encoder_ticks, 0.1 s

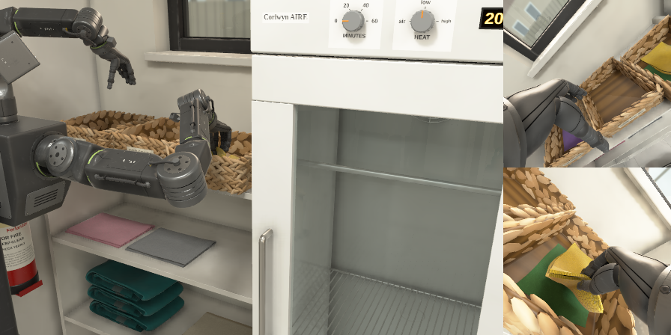R joints -30 87 54 125 76 -72 34, 451 -374 1292, 16 0 -99, 99 1 16, 0, tips 13 30 106, 20 43 106, 3 41 106, -10 38 102, -23 39 92. L joints 161 5 -113 89 -54 75 -108, 406 -66 1473, 0 0 -100, -100 0 0, 81, tips 13 10 103, 18 -89 104, 3 -90 105, -11 -90 102, -24 -88 86. Torso joints 886. Camera -674 -1108 1685, 83 46 -32, 48 -88 -1
1703,3036,2664,3471,2918,1229,2430,0,13,30,106,20,43,106,3,41,106,-10,38,102,-23,39,92,3879,2110,763,3064,1429,2896,817,81,13,10,103,18,-89,104,3,-90,105,-11,-90,102,-24,-88,86,886

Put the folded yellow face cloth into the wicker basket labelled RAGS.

1699,3043,2657,3464,2945,1198,2424,0,15,55,96,16,30,100,4,35,103,-11,38,102,-23,39,92,3880,2110,763,3064,1429,2896,817,81,13,10,103,18,-89,104,3,-90,105,-11,-90,102,-24,-88,86,886
